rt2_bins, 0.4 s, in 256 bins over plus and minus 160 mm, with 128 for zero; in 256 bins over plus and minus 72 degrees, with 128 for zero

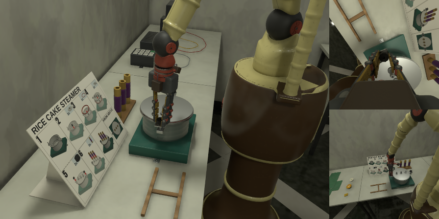R 393 327 173, 0 0 -100, 96 -27 0, 29. Base. Camera 141 1211 760, 22 -83 -51, -95 -30 6

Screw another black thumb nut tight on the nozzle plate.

0 128 128 129 128 128 89 207 128 128 128
